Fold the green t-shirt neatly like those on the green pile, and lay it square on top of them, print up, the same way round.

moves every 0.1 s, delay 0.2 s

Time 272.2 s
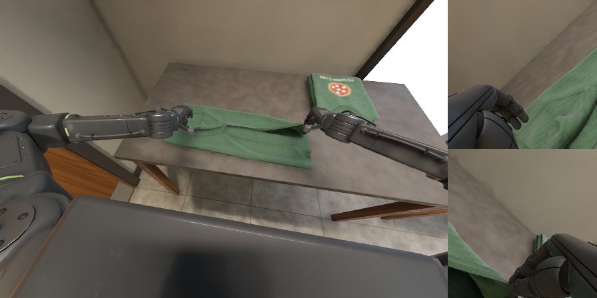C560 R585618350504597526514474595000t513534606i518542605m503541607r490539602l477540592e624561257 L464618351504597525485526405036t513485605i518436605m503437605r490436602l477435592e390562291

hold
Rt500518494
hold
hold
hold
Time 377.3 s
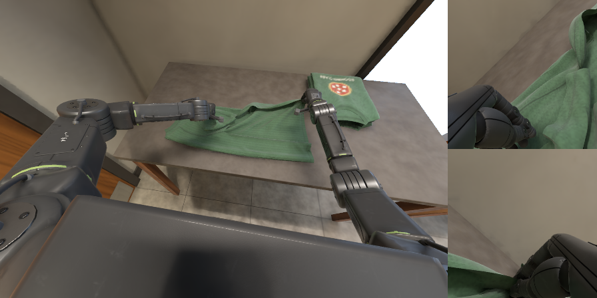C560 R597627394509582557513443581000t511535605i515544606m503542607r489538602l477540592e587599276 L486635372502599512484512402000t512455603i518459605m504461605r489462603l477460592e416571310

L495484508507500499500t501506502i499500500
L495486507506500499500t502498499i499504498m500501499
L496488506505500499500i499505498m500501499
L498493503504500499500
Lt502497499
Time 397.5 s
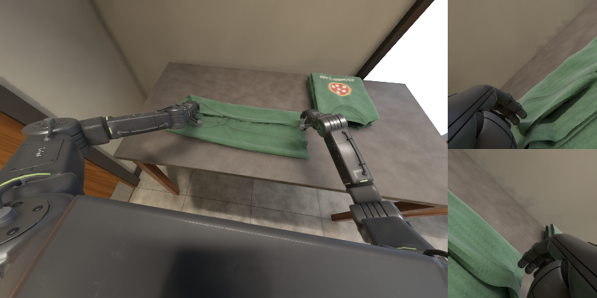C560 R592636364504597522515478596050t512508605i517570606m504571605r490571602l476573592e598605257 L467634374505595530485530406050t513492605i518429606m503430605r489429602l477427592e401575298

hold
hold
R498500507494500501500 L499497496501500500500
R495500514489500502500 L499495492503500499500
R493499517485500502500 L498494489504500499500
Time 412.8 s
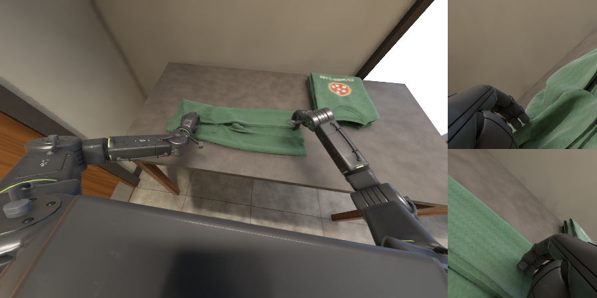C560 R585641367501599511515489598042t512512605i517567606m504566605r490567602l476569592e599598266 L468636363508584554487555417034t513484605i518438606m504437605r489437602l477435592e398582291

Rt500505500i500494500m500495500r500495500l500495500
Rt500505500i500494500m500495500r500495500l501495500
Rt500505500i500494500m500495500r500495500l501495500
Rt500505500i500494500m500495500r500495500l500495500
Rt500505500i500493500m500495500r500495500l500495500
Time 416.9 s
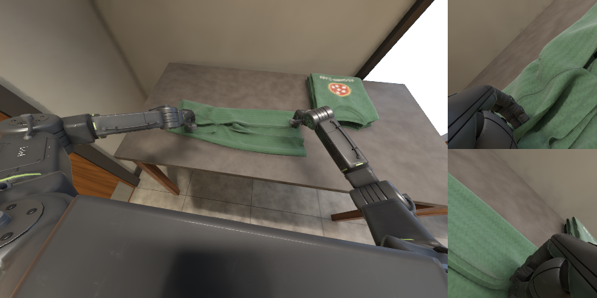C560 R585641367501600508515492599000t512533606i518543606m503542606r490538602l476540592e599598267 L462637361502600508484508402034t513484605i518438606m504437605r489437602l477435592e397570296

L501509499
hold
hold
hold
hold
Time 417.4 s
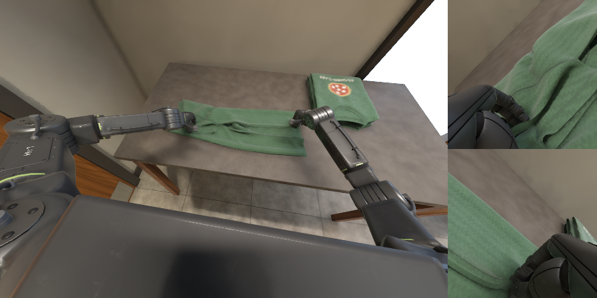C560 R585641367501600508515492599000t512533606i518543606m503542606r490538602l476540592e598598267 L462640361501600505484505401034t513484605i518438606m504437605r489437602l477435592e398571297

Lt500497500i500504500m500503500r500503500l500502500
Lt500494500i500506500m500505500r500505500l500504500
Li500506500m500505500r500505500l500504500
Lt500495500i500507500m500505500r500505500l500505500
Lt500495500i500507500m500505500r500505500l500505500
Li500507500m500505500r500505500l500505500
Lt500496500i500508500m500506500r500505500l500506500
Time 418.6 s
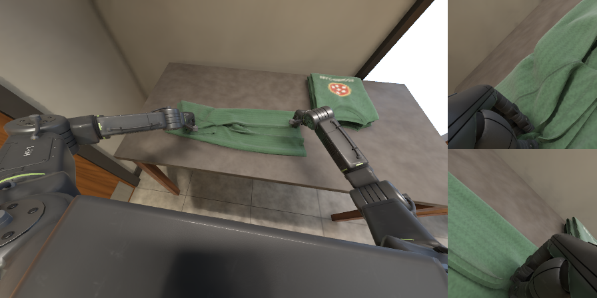C560 R585641367501600507515492599000t512533606i518543606m503542606r490538602l476540592e598598267 L462640361501600505484506401007t513472605i518455606m504452606r489451602l476450592e398571297

Lt500496500m500506500r500506500l500506500
Lt500498499i500505498m500506499r501506500l500505500
Lm500507499
Lt500488497i499504499m500503498
Lt501480494i498506498m501504497
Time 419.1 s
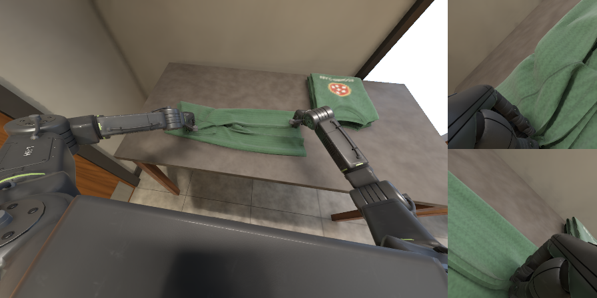C560 R585641367501600507515492599000t512533606i518543606m503542606r490538602l476540592e598598267 L462640361501600505484506401003t513473606i518459605m503457606r489460603l477459592e398571297

Lt502475491i498509496m501505496
Li499511495
hold
hold
hold
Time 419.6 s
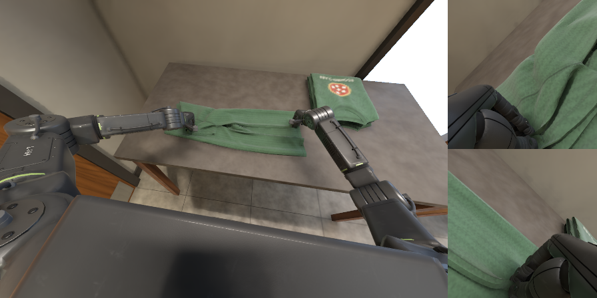C560 R585641367501600508515492599000t512533606i518543606m503542606r490538602l476540592e598598267 L462640361501600505484506401000t513470605i518457606m504457606r490461603l477460592e398571297

hold
R500498499501500500500 L499496500502500500500
R500496499503500500500 L499493500504500499500
R500493500505500500500 L499489500506500499500
R499492500506500499500 L500488500506500499500
R499491500507500499500 L500486501507500499500
R499491500507500499500 L501487501507500499500
R500491500506500499500 L501488500507500499500
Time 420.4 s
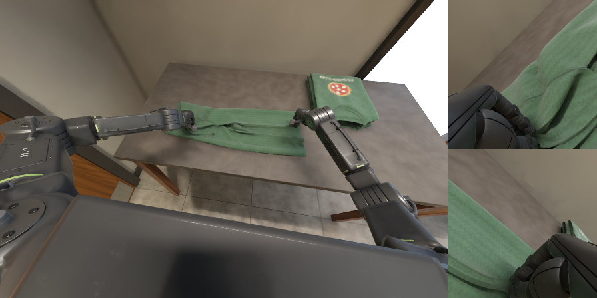C560 R585640367502599512515488598000t512533606i518543606m503542606r490538602l476540592e599598266 L462637362502599511484511402000t513470605i519457606m504457606r490461603l477460592e397571295

R500493500505500499500 L501490500506500499500
L500493500
hold
hold
hold
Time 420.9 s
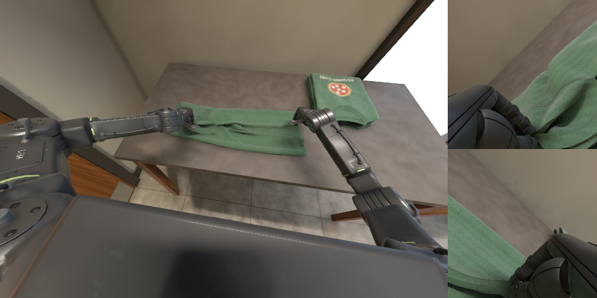C560 R585636368503598520515479597000t512533606i518543606m503542606r490538602l476540592e600599263 L462633363503598520484520403000t514470605i519457606m504457606r490461603l477460592e395571294

R501496501501500500500 L500494502501500500500
R501492502502500500500 L501489506502500499500
R502488504504500499500 L502483510504500499500
R502487505504500499500 L502481513504500499500
R503486506505500499500 L503480514504500499500
R503486507505500500500 L503479516505500499500
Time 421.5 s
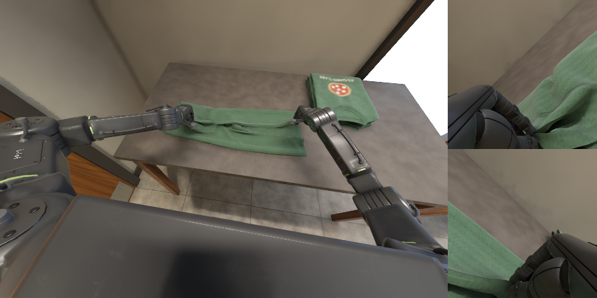C560 R585634369503597523515477596000t512533606i518543606m503542606r490538602l476540592e600599264 L463629365504597522485523404000t514470605i519457606m504457606r490461603l477460592e395570294

R503486508505500499500 L504478518505500500500e506493509
R503487509505500499500 L505478521506500500500e507493511
R504487511506500499500e501496507 L505479522506500499500
R504488512506500499500 L505480523506500499500i498512495
R504489512507500499500 L505480524506500499500
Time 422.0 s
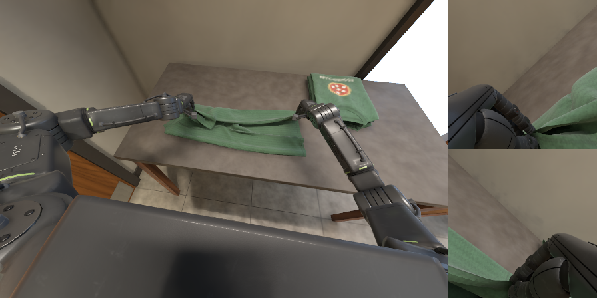C560 R586628373505595529514470594000t512533606i518543606m503542606r490538602l476540592e600598265 L464620373505596529485530406000t514469605i519457606m504457606r490461603l477460592e397567297

R504490512507500499500 L505481525506500499500
R504491513507500499500 L506482527507500499500
R505493515507500499500 L506483528507500499500
R505494517507500499500 L507483529507500499500
R506494518507500499500 L508483530507500498500
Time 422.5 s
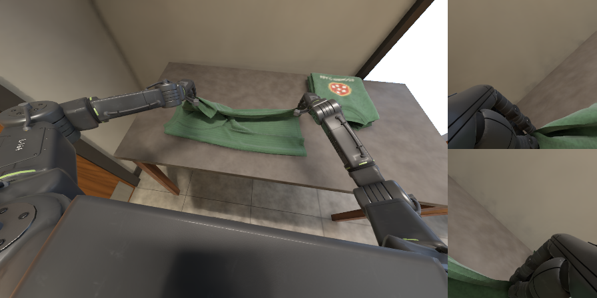C560 R588623379506592539514461591000t512533606i518543606m503542606r490538602l476540592e600596267 L466612385506593537485538409000t514469605i519457606m504457606r490462603l477460592e401566301

R506494518507500499500 L508485531507499499500
R506496518507500499500 L507487531507500499500
R506496517507501499500 L507490531507500499500e521501513
R505497516507501499500 L506494530507500499500e522502513
R505498515507500499500 L506497528507500499500
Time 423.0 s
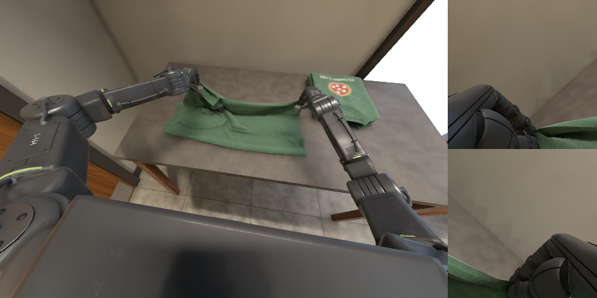C560 R591621388507588548513452587000t512533606i518543606m503542606r490538602l476540592e596596272 L470605399507588546486547413000t514469605i519456606m504457606r490462603l477460592e408566306

R504500515507500499500 L506498527507500499500
R504500514507500498500 L507500526506500499500
R503502512506500499500 L507501525506500499500
R503502511506500499500 L507502523506499499500
R503502510506500499500 L506501521505499499500
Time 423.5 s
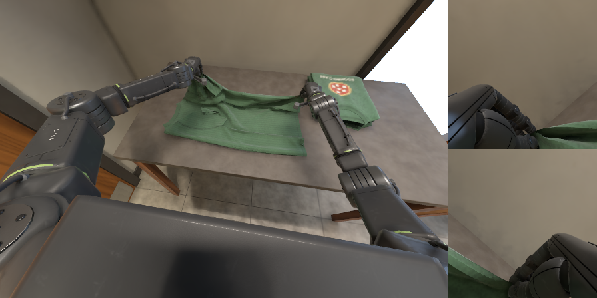C560 R593621396508582556513443581000t512533606i518543606m503542606r490538602l476540592e591595277 L472603412509583554487555418000t514469605i519456606m504456606r490462603l477460592e417568311

R503502508505501499500 L505502519504500499500
R502502507504501499500 L504502516504500500500
R501501504 L503502509
R500500501502500500500
R500499499501500500500
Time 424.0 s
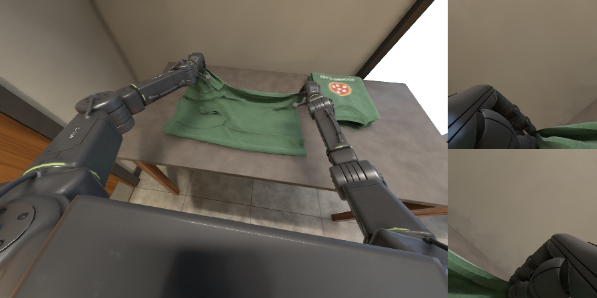C560 R594622401510577563512437576000t512533606i518543606m503542606r490538602l476540592e586595281 L475604422510580560488561421000t514469605i519456606m504456606r490462603l477460592e428571315

hold
L500498499
hold
hold
hold
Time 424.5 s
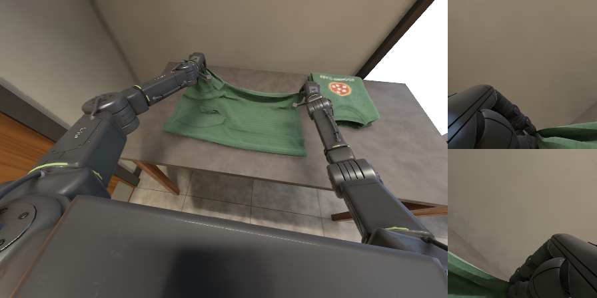C560 R595622401510576564512436575000t512533606i518543606m503542606r490538602l476540592e585595281 L475605424509579561488562422000t514469605i519456606m504456606r490462603l477460592e429571315

hold
L499499498
hold
R499499497 L499499497
R499497494 L499498493
R499496491 L498498488
R499495489 L498499483
R500495488 L496500481501500499500e484502494
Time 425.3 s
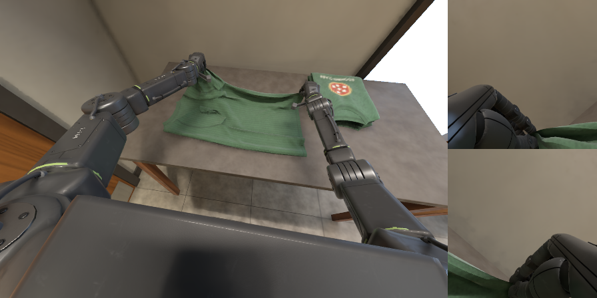C560 R594622401510576564512436575000t512533606i518543606m503542606r490538602l476540592e585595281 L475605423509579561488562422000t514469605i519456606m504456606r490462603l477460592e429571314

R500496487 L496500481
R500496487 L496500480
R500497486 L495500479501500500500
R500497485 L496501478
R499498484 L496503477
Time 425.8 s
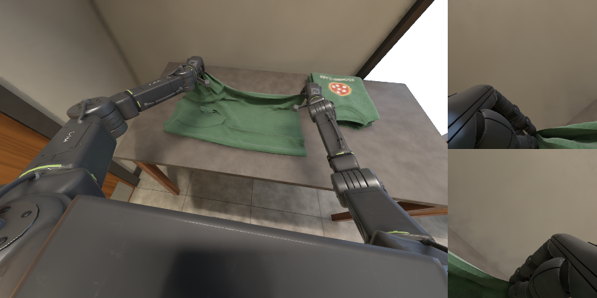C560 R594621396510576564512436576000t512533606i518543606m503542606r490538602l476540592e588598276 L474605416510578562488563423000t514469605i519456606m504456606r490462603l477460592e421573311

R499499483 L497505477501500500500
R498501482 L495508477
R499503482 L495510477
R499503482 L495511477501501500500
R498504482 L496512477
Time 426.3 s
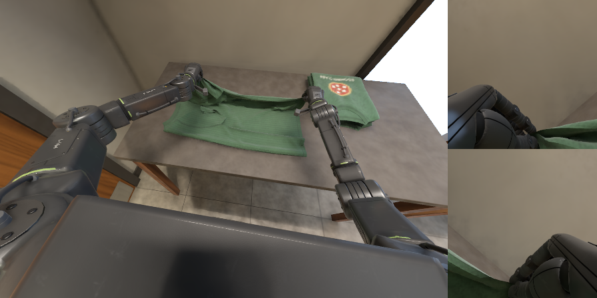C560 R594620390510576564512436576000t512533606i518543606m503542606r490538602l476540592e591602269 L472606406510577563488564424000t514469605i519456606m504456606r490462603l477460592e413575307

R498505483 L497513477e490506490
R497506484 L497514478e491506490
R498506484499500500500 L497516478e493507491
R498507485 L497518480e494509490
R499508486 L497519481e495509491
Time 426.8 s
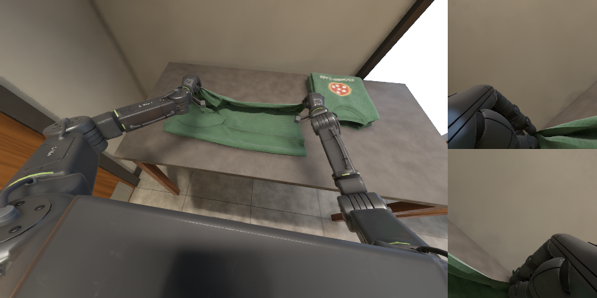C560 R593622383510576564512436575000t512533606i518543606m503542606r490538602l476540592e592606262 L471612397510577564488564424000t514469605i519456606m504456606r490462603l477460592e408579301

R499509487499500500500 L498519483
R499510489 L497518486
R499509490 L497518488499500500500
R499509491499500500500 L498517489
R499508492 L498516491498500500500
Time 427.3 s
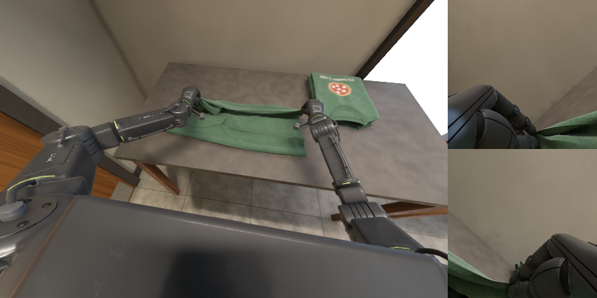C560 R593626377510577563512437576000t512533606i518543606m503542606r490538602l476540592e593608257 L469620389510577563488564424000t514469605i519456606m504456606r490462603l477460592e405583297

R499509493499500500500 L498515492
R499509494 L498513494
R499507495499500501500 L498512494499500500500
R499505496 L498510495
R499503498
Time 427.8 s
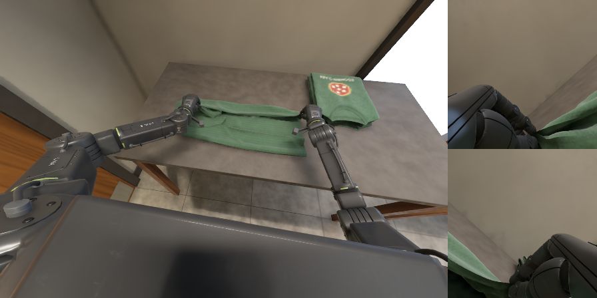C560 R592631374510578561512438577000t512533606i518543606m503542606r490538602l476540592e592610254 L469628386510578562488563423000t514469605i519456606m504456606r490462603l477460592e405586295

hold
L500500499
hold
hold
hold
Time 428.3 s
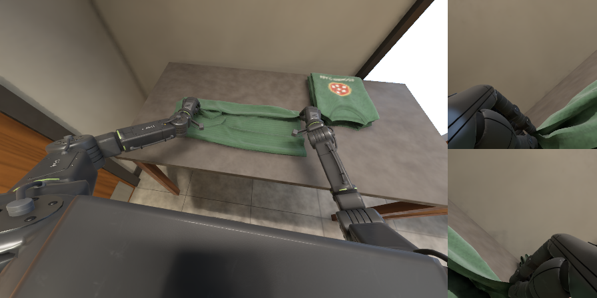C560 R592632373509579561513438578000t512533606i518543606m503542606r490538602l476540592e591611253 L468631384510578561488562423000t514469605i519456606m504456606r490462603l477460592e405587294

hold
R500500498
R499501498 L500500498
R499502497 L500502498499500501500
R498504496499500500500 L499503497
R497505495 L499504497
R497506495499500500500 L499504497499500500500
R497505495499500500500e502499498 L500504497498500500500
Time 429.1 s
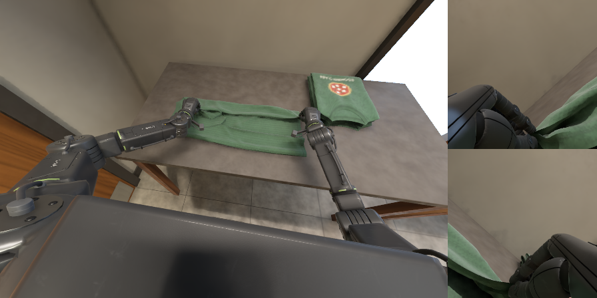C560 R592633373509579561513439578000t512533606i518543606m503542606r490538602l476540592e591611253 L468632384510579561487561422000t514469605i519456606m504456606r490462603l477460592e405587294

R497505495e503499499 L500504497
R498505495498500500500e502499498 L500504497
R498505495 L500504497499500500500
R498504496 L500503497
R499503497
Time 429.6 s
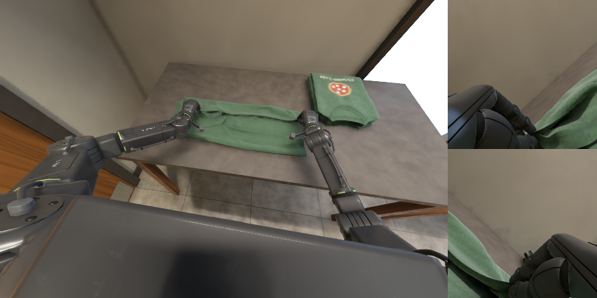C560 R591636371509580559513440579000t512533606i518543606m503542606r490538602l476540592e591611252 L468634383510580559487560421000t514469605i519456606m504456606r490462603l477460592e405587294

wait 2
R500499499
hold
Rt503522491i498486494 Lt501480492i497512495
R500498500499500500500t502512495i500496498m500503499r499508502l498507502 L500499499499500500500t500489496i498503499m500499499r498492501l498494501
R500498501498500500500t500491499i500513501m500513500r498523503l497518502 L500498500t499508500i499484502m500489500r498480502l497481502
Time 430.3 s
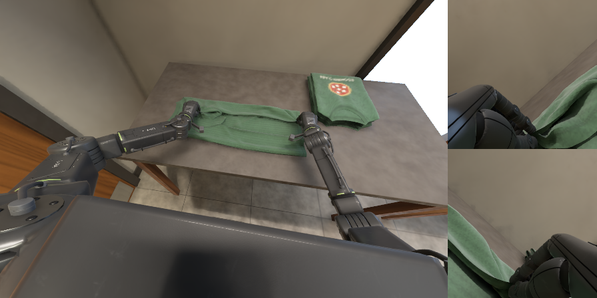C560 R590637370509581558513441580000t512533606i518543606m503542606r490538602l476540592e591612251 L468635383510581558487559420000t514469605i519456606m504456606r490462603l477460592e405588293

R501497501497500501500t500476499i498525500m500529501r498530500l500527500 L501498501498500501500t500522500i500477500m500475500r499474500l500471500
R500497501497500501500t501472500i499523500m500523500r500521499 L501497501t500526500i500478499m500477499r501477499l501479499
R500496501497499501500t500482500i498517499m500514499r502509498l502512499 L501497501498500501500t500517499i500486498l502489498
R500497501i499507499r502505499l502507498 L500497500t500506499r501493499l502494498e501495505
R500498500498500500500t500499500 L499498500499500500500m500498500
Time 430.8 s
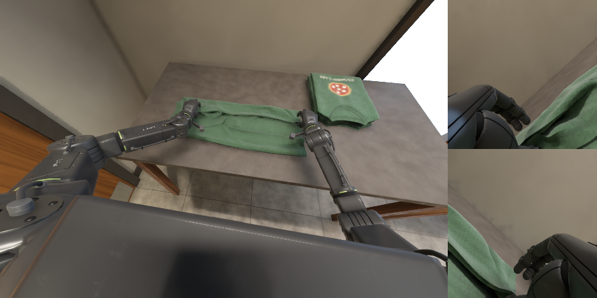C560 R590637370509582556513443581038t513514605i519564606m503566607r488566603l475565593e592611252 L468634383509582557487557419038t513486605i518436607m504435606r488436603l475433593e405587294

Rl501503499
Ll500499500
hold
hold
R500499498498500501500 L500499497498500500500
